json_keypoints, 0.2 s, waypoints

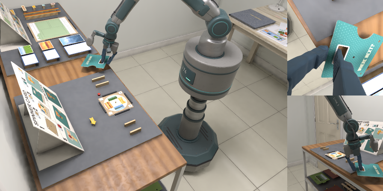R 598 -284 52, 22 -9 -97, 81 -53 23, 18. Base. Camera 940 913 933, -35 -64 -68, -91 41 7
{"arm": {"points": [571.9, -272.7, 169.1, 582.5, -273.7, 48.1, 613.0, -293.8, 56.8]}, "base": [0.0, 0.0, 0.000]}

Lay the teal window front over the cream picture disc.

{"arm": {"points": [571.9, -267.5, 175.5, 582.6, -268.0, 54.9, 613.0, -279.8, 62.2]}, "base": [-0.7, 0.3, 0.000]}
